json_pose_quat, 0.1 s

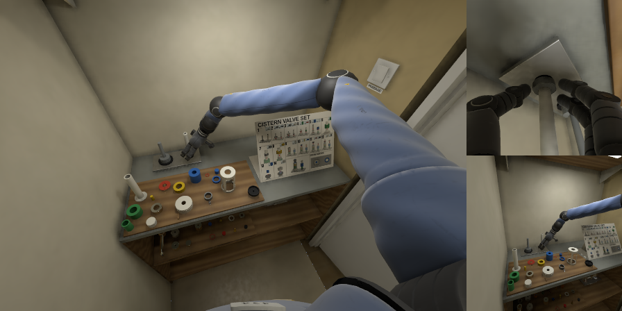R 891 79 862, 22 49 -84, -84 54 10, 46, tips 0 -35 177, 15 34 178, -15 34 178. Camera 139 -22 1541, 70 -14 -70, -19 -98 0
{"arm": {"position": [0.891, 0.079, 0.862], "rotation": [0.220, -0.449, 0.848, 0.174], "gripper": 0.046, "thumb": [0.000, -0.035, 0.177], "index": [0.015, 0.034, 0.178], "middle": [-0.015, 0.034, 0.178]}}

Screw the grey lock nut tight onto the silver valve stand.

{"arm": {"position": [0.890, 0.077, 0.861], "rotation": [0.190, -0.461, 0.857, 0.133], "gripper": 0.044, "thumb": [0.000, -0.034, 0.177], "index": [0.015, 0.033, 0.178], "middle": [-0.015, 0.032, 0.178]}}
